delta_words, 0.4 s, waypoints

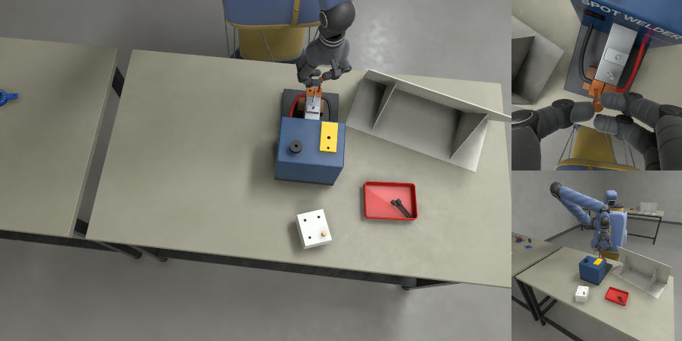R 173 1005 615, 0 100 -1, -99 0 -15, 2, tips 0 -14 159, 15 13 161, -15 7 159. Base. Camera 1192, -1 95 32, 100 1 0

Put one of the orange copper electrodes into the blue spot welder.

R right 2 down 31 away 3 tipaway 0 close 2t500502499i500493496m500500500 B500500500
